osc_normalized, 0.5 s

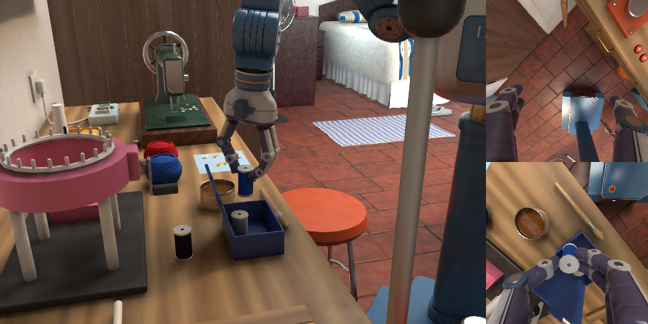R 496 -359 116, 2 -10 -100, -9 99 -10, 21, tips 0 -18 145, 12 19 146, -12 22 147. L 659 225 204, 0 0 -100, 0 -100 0, 126, tips 0 75 145, 12 -74 147, -12 -74 147. Camera 1126 38 424, -78 -50 -37, -53 85 -2

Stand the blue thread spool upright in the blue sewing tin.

[0.109, 0.069, -0.029, 0.002, -0.011, 0.000, 0.90, 0.000, 0.000, 0.000, 0.000, 0.000, 0.000, 0.000, 0.000, 0.000, 0.000, 0.000, 0.000, 0.000, 0.000, 0.000, -1.00, 0.000, 0.000, 0.000, 0.000, 0.000, 0.000, 0.000, 0.000, 0.000]
